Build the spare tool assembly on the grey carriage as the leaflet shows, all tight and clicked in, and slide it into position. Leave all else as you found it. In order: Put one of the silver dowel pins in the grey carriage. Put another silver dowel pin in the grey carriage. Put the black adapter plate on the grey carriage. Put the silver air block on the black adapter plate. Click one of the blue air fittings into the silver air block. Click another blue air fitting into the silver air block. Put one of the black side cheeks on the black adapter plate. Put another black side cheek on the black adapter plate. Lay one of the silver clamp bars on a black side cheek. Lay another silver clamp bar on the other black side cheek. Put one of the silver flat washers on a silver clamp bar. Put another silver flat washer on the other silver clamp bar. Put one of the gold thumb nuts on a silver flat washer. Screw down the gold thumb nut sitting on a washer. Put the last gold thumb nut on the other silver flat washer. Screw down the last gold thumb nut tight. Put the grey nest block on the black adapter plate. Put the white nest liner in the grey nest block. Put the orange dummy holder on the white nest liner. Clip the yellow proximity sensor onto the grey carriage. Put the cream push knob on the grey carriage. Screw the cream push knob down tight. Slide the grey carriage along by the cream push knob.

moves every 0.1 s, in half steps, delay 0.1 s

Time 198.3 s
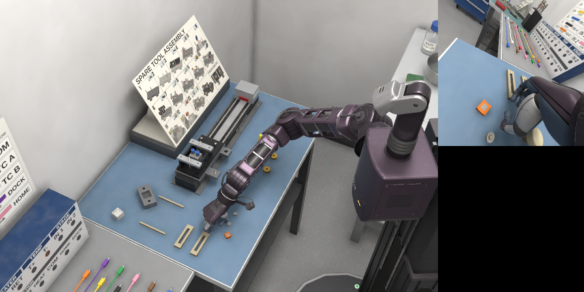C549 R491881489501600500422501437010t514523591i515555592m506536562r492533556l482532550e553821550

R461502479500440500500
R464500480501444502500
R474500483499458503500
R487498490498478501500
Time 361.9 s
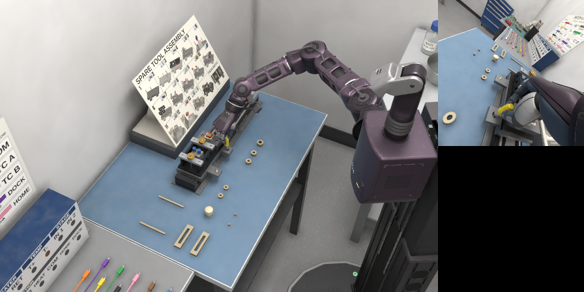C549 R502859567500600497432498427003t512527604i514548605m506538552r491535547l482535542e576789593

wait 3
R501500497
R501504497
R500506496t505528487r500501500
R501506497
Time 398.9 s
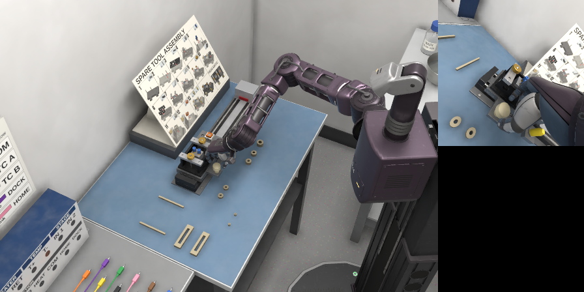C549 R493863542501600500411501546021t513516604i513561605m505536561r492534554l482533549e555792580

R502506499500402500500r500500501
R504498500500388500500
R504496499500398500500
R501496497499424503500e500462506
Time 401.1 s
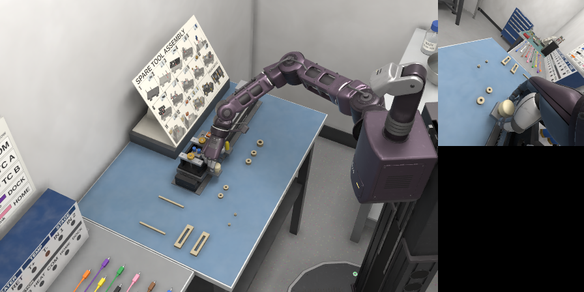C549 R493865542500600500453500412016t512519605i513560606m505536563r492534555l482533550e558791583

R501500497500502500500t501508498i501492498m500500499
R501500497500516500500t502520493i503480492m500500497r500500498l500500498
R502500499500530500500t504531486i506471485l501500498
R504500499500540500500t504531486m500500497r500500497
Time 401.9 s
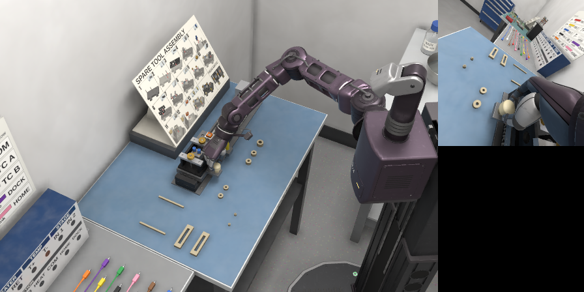C549 R493865542500600501424500435010t508523604i513556605m505537557r492534551l483534546e560786585

R502498499500522500500t510532486m500500497r500500498l500500498
R502498499500516500500
R502498499500516500500m500500498r500500498l500501498e497494499
R502498499500514500500
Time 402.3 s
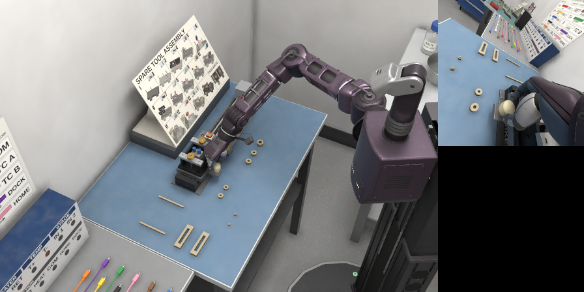C549 R494865542500600500417500444010t507523604i513556605m505537554r492534550l482534544e560785585

R502498499500516500500
R502500499500526500500t513532486i505471487m500501499r500501499l500501499
R502500499500536500500
R502498499500540500500
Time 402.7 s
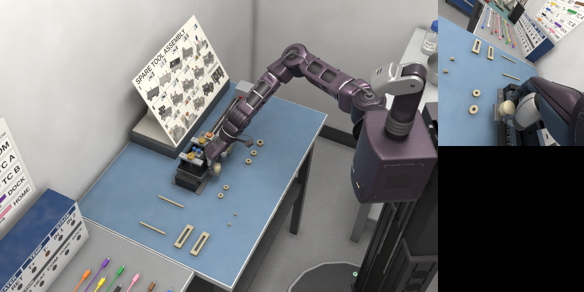C549 R494865542500600500410500456011t507523604i513555605m505537553r492534548l482535543e561787586

R500498500500540500500
R500498500500532500500t514532486r499501499
R502498499501524502500
R501498497500518500500
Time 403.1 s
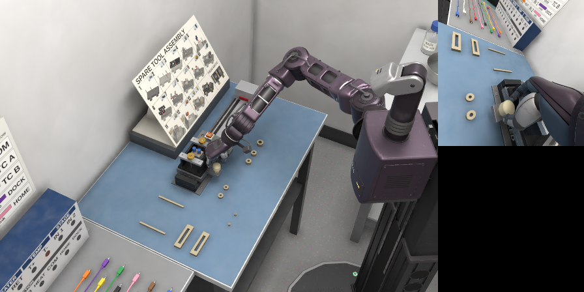C549 R493865542500600500402500480011t507523604i513555605m505538553r491535547l482535543e562790586

R501498497500516500500t515532485i505472487r500501500
R503498497500514500500
R503498497500516500500
R503498497500526500500t517532485
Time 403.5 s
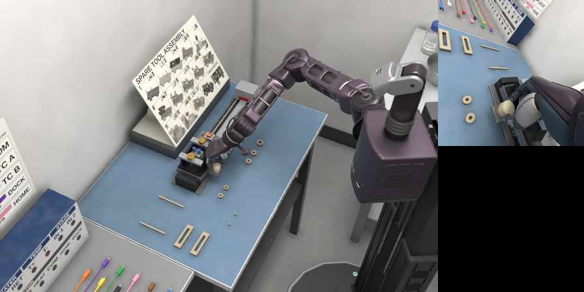C549 R493865542500600500401500488010t507523604i514555605m505538553r492536547l482535543e562791585

R503498497500536500500
R503498497500542500500
R503498497500542500500t520532485
R502498493500532500500
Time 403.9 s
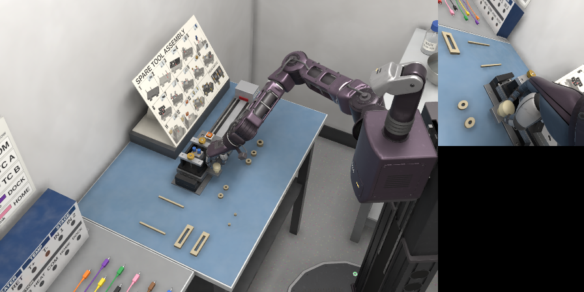C549 R493865543500600500401500512009t506525603i514555605m505538553r492536547l482535543e560794584

R503498490502522499500e486500491
R502498489502516499500
R499496485500514500500t501526488i505475488
R493494483498512501500
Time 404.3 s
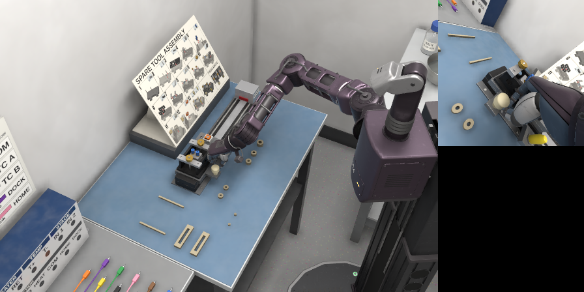C549 R495865544500600501404500528000t519533602i515541601m505538553r492536547l482535543e559794582

R489494483498514501500t498522490i503485493
R492496484498522501500t499518492i502488494
R492496484499530503500t499511496i501494498r500500499
R490496485501522502500t499507498i500498499
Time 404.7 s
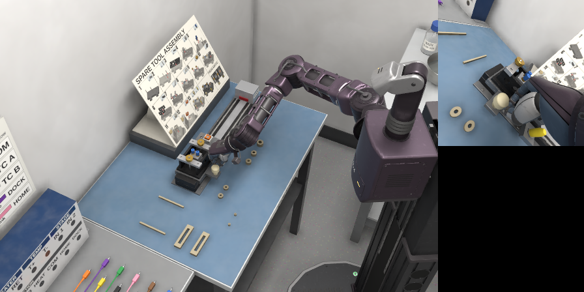C549 R495865544500600500409500541000t515534602i515541602m505538553r492536547l482535543e557795581

Rt499504499i500501500
R490498485498500501500t499502500i499503501
Rt499500500i499504502m500500501r500500501l500500501
Rt499501500i499503502m500500502r500499502l500499502
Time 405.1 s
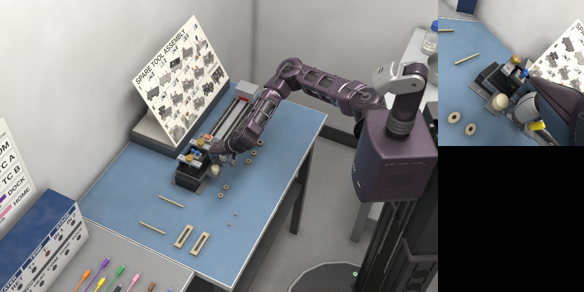C549 R495865544500600501412500548000t513532603i514543603m505538553r492536547l482535543e556796580

R490494485t499500500i499504502m500499504r500499503l501499503
R490488485t500498500i499506501m500499504r500499503l501499503
R488476485t500497500i499506501m500499504r500499503l501499503
R489464487t500495501i499508502r500499503l500499502
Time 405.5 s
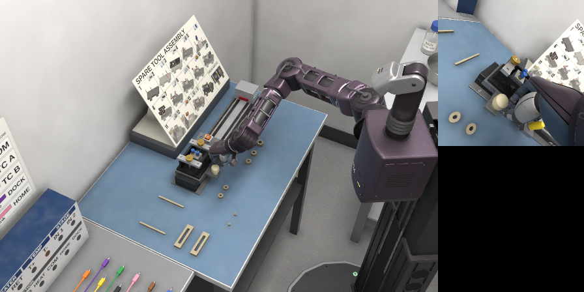C549 R495863543501600501412500548000t513531604i514546604m505536558r492534551l482534546e556795580

R489462487i499508502m500500502
R498482494m500500502r500500502l500500501
Ri500501500r500500502l500500501
Ri500499500m500500502l500500501
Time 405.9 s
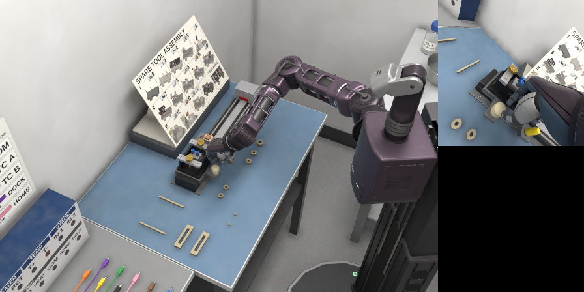C549 R493859541500600500412500547005t513527604i513553606m505536560r492534553l482533548e556794580

R502498499m500500502r500500502l500500501
Rl500500501
Rl500500501
Rl500500501
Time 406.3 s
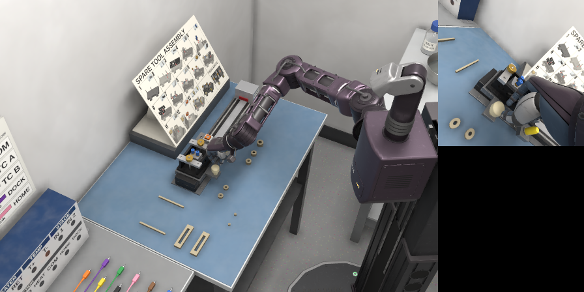C549 R493859542500600500412500547005t513527605i513552606m505536562r492534555l482533549e556793581

Rt500493500i500507500
Rt500487500i500513500
hold
hold
hold
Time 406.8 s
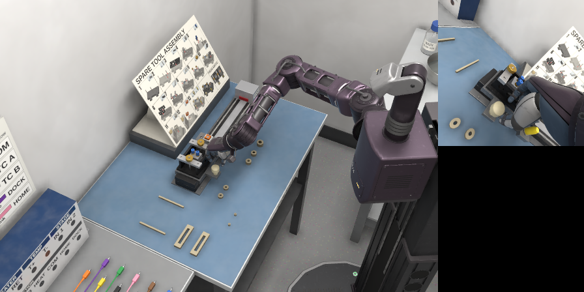C549 R493859542500600500412500547022t513515605i513564606m505536562r492534555l482533550e556793581

hold
hold
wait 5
R496498491
R494500483
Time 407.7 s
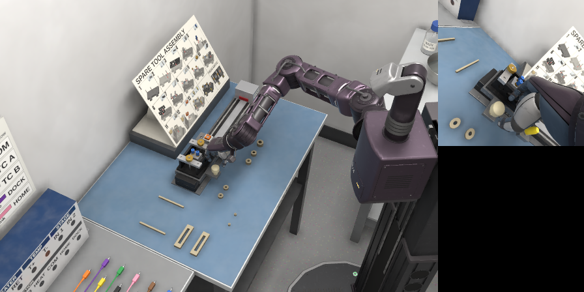C549 R493859542500600500412500547024t513514605i513565606m505536562r492534555l482533550e556794580

R494510485
R498520494
R501518497
hold
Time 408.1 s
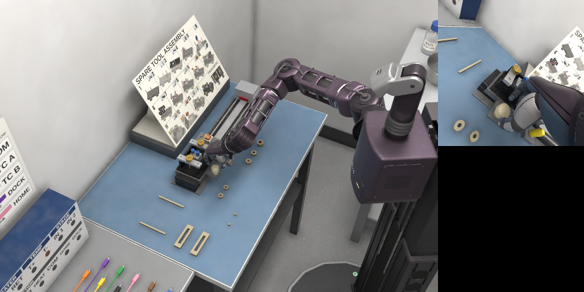C549 R492862540500600500412500547024t513514605i513565606m505536562r492534555l482533550e554795579

hold
R502498499
hold
R502504499
R501516497
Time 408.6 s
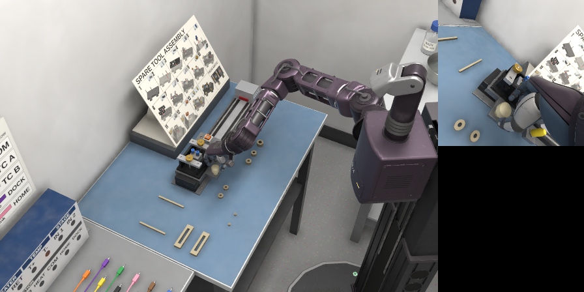C549 R492862540500600500412500547024t513514605i513565606m505536562r492534555l482533550e554796579

R501520497500478500500
R499512498500442500500
R501502502500412500500
R503498501500400500500e529464532
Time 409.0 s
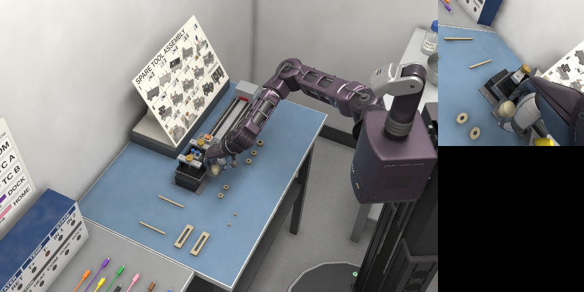C549 R492865540500600500401500516024t513514605i513565606m505536562r492534555l482533550e558795582

R504498499500404500500
R501496497498418501500
R500498496498428501500e489456500
R499496498498448501500
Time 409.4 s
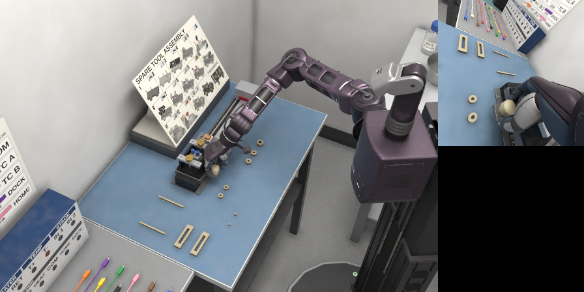C549 R493865540501600500410501457024t513514605i513565606m505536562r492534555l482533550e559787584

R498494501499474503500
hold
hold
R501498497
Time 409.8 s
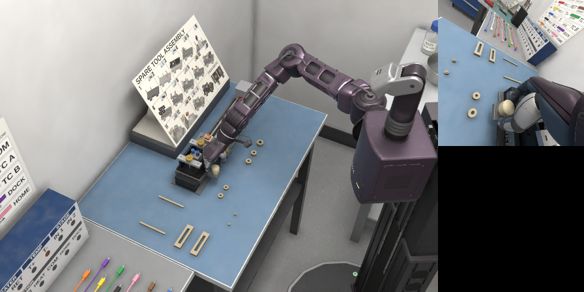C549 R492865540500600500415500447024t513514605i513565606m505536562r492534555l482533550e558784584

hold
hold
R500500496t500513500i500487500
hold
Rt500505500i500495499
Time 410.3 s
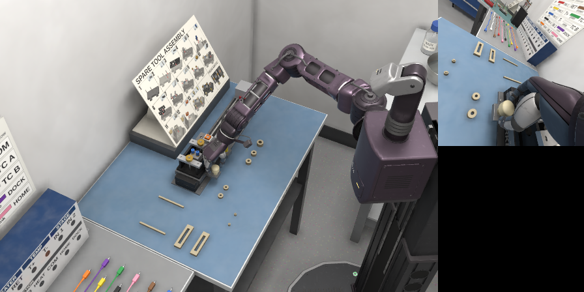C549 R492865540500600500415500447014t513520605i513557606m505536562r492534555l482533550e558784584

Rt501514496i501488495m500500499r500500499l501500499
R500500496t503525491i504477490m500500497r500500497l501500498
Rt503532486i505471486
Rm500500497l500500498
Rt503532486i504471486m500500497r500500498l500500498
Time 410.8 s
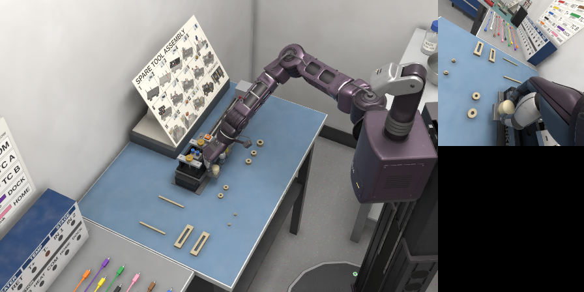C549 R492865540500600500415500447011t513522604i514555605m505536559r492534553l482533547e558785584

Rr500500498
Rm500500497r500500498l501501498
hold
R500498496502504499500m500500497r500500498l500500498
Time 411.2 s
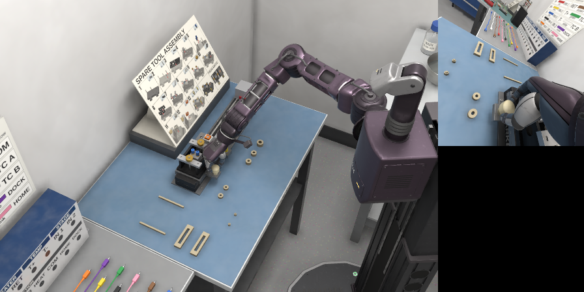C549 R492865540500600500415500447011t513522604i513555605m506537555r492534550l483534545e558785584

R500498496502514499500
R500498496500522500500
R501498497500524500500m500501499r500501498l500501499
R501498497500526500500
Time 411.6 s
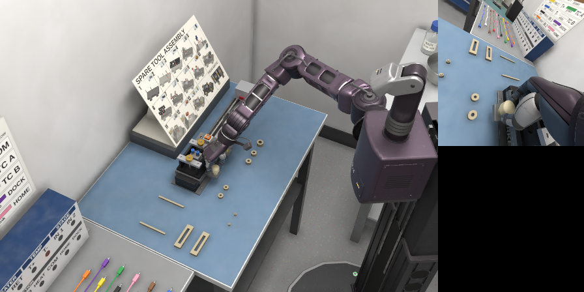C549 R492865540501600500409501458011t510522604i513555605m506537554r492534549l482534544e559787584

R499498498501526502500
R499498498501526502500
R499498498501526502500t509532486i505472487r499501499l500501499
R500498500500526500500
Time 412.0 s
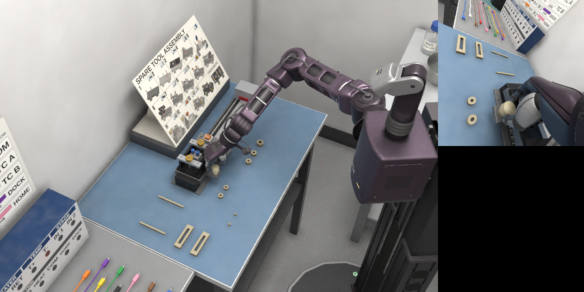C549 R492865539500600500403500474011t506522604i513554605m506538553r492535547l482535543e560789584

R500498500500524500500t512532486
R499498498500522500500
R501498497500516500500t514532486r500501500
R502498499500512500500
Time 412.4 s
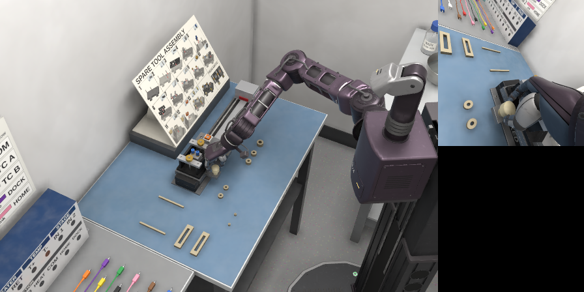C549 R492865539500600500401500489011t505522604i516554605m506538553r491536547l482535542e560791584

R502498499500510500500
R502498499502508499500t516532486
R502498499502508499500
R502498499500510500500t518532485i502473487
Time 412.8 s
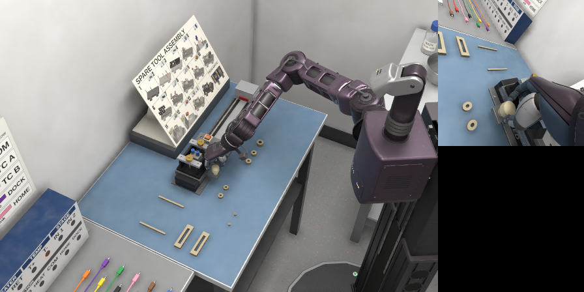C549 R492865539500600500400500494010t505522604i516554605m506538553r491536547l482535542e559792584

R502498499500498500500
Rt519533485
hold
Rt520533484
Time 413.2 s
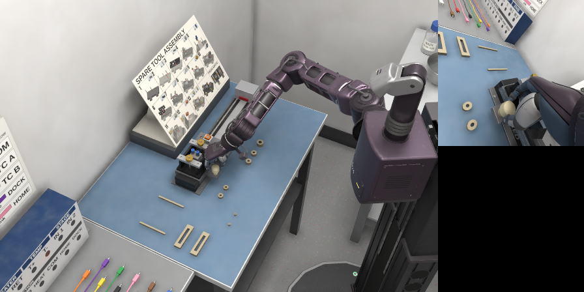C549 R492865540500600500400500492011t506522604i516554605m506538553r491536547l482535542e560792584

hold
Rt515525491i501479491
Rt504507499i500494499
Rt499499500i501501500
Rt499497500i501503500
Rt500494500i500505500
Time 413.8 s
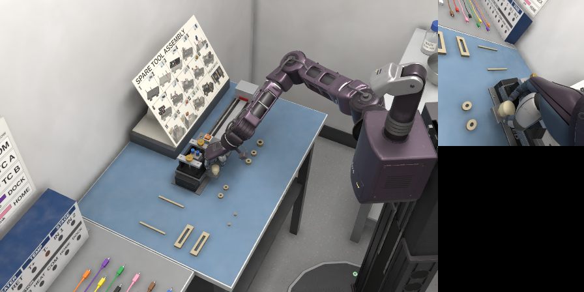C549 R492865540500600500400500492013t505521604i516556605m506538553r491536547l482535542e560792584

Rt505490500i499511500m500499504r500500501l500499501
R501500497t506493500i498509500m500499506r500498505l500498504
Rt505497500i497504500m500499506r500499504l501497504
Rt503500500i498500500m500500505r500498506l501499505
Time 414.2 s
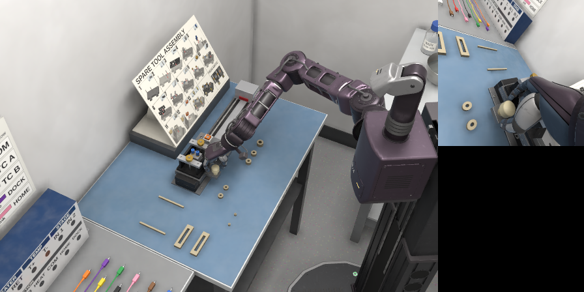C549 R492865540500600500400500493026t510512604i514566605m506536558r492535550l482534545e560792584

hold
R501498497500492500500t501501501m500500502r500499504
R503498497500464500500r500500502l500500502
R504498499500436500500m500500501
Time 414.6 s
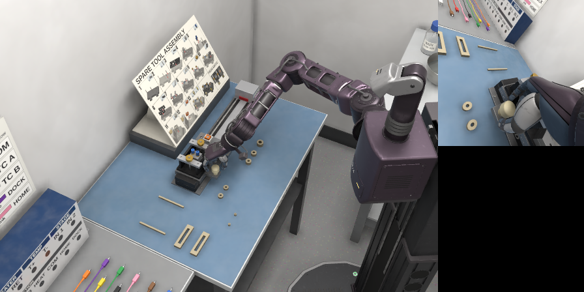C549 R492865539500600500401500489025t512513604i513565605m506536561r492533555l482533549e560791584

R502498499500432500500e492462501
R500498500500442500500t501500500
R499498498500452500500
R499498498501452502500
